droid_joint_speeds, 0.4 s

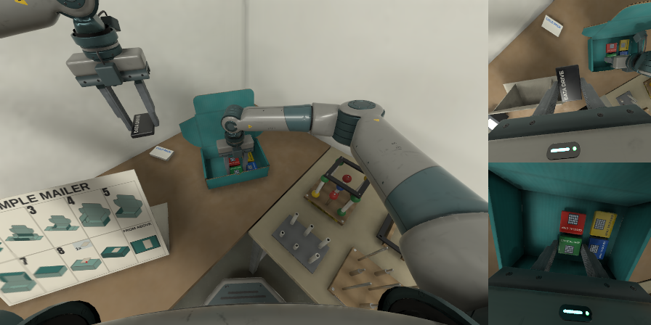R joints 80 13 -96 89 -100 81 -115, 594 15 27, -1 0 -100, 22 -98 0, 60. L joints 114 49 -93 113 -70 97 -100, 526 255 332, 0 0 -100, 26 -97 0, 53. Torso joints 756. Base. Head -2 50. Camera 134 -1 626, 64 -2 -77, -4 -100 0

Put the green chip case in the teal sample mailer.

[0.24, 0.09, 0.14, 0.12, 0.23, 0.20, -0.01, 0.53, -0.08, -0.19, 0.00, -0.10, -0.05, -0.07, 0.08, 0.64, 0.000, 0.000, 0.000, 0.000, 0.00, 0.00]
